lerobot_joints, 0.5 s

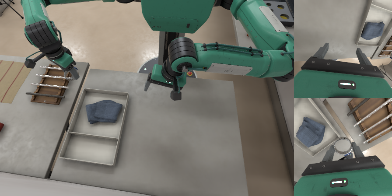R joints 95 75 -85 113 -85 98 -117, 492 -422 948, 0 0 -100, -42 -91 0, 58. L joints 89 21 -75 99 94 -89 79, 548 -29 976, 0 -26 -97, 0 -97 26, 93. Torso joints 530. Base. Camera 864 -13 1514, -46 -10 -88, -15 99 -3
{"right_j1.pos": 95.4, "right_j2.pos": 75.5, "right_j3.pos": -85.4, "right_j4.pos": 113.3, "right_j5.pos": -84.8, "right_j6.pos": 98.2, "right_j7.pos": -116.6, "right_grip.pos": 53, "left_j1.pos": 89.0, "left_j2.pos": 20.9, "left_j3.pos": -75.5, "left_j4.pos": 99.1, "left_j5.pos": 94.0, "left_j6.pos": -89.2, "left_j7.pos": 78.5, "left_grip.pos": 84, "t1.pos": 530.0, "forward.pos": 0.0, "left.pos": 0.0, "turn_left.pos": 0.0}

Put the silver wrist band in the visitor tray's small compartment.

{"right_j1.pos": 95.9, "right_j2.pos": 67.1, "right_j3.pos": -85.2, "right_j4.pos": 106.1, "right_j5.pos": -85.0, "right_j6.pos": 98.9, "right_j7.pos": -115.5, "right_grip.pos": 50, "left_j1.pos": 91.2, "left_j2.pos": 32.3, "left_j3.pos": -75.9, "left_j4.pos": 108.5, "left_j5.pos": 97.7, "left_j6.pos": -94.6, "left_j7.pos": 77.4, "left_grip.pos": 99, "t1.pos": 526.4, "forward.pos": -0.1, "left.pos": 0.0, "turn_left.pos": 0.0}
